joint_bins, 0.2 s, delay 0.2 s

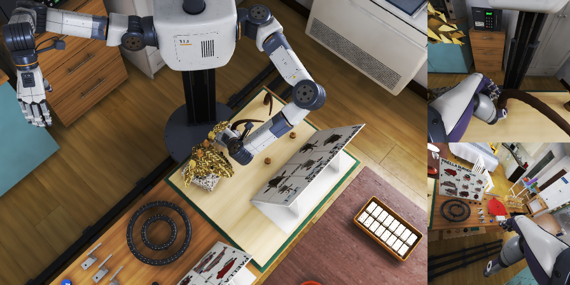R joints 11 109 29 96 107 -90 15, 416 -466 520, 0 0 -100, 100 0 0, 96, tips 15 -12 123, 21 106 124, 4 106 125, -13 107 122, -28 104 102. L joints 88 26 -125 94 -39 72 112, 316 113 50, -53 36 -77, 57 82 0, 21, tips 15 -22 124, 15 -72 125, 6 -43 74, -10 -40 66, -22 -39 59. Torso joints 743. Base. Camera 1119 -25 1636, -43 3 -90, 10 99 -1

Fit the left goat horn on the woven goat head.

128 128 128 128 128 128 128 255 128 128 128 128 128 128 128 128 128 128 128 128 128 128 128 128 128 128 128 128 128 128 44 128 124 128 128 132 128 128 128 128 128 128 128 128 128 128 128 128 128 128
